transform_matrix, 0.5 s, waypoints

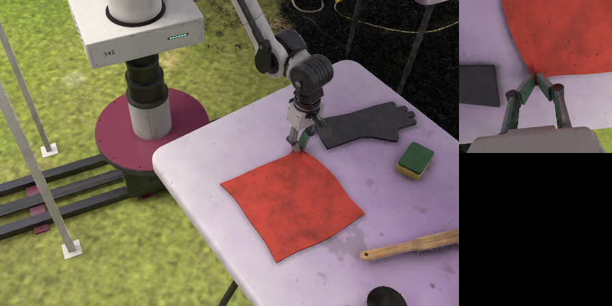R 701 248 772, 0 -1 -100, 18 -98 1, 5. Base. Camera 1437 -271 1788, -59 25 -77, 39 92 1
matrix: 0.984 0.180 0.000 0.701 0.180 -0.984 -0.006 0.248 -0.001 0.006 -1.000 0.772; gripper: 0.005
base: 0.000 0.000 0.000

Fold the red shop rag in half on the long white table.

matrix: 0.984 0.179 -0.011 0.702 0.179 -0.983 0.036 0.234 -0.005 -0.037 -0.999 0.788; gripper: 0.000
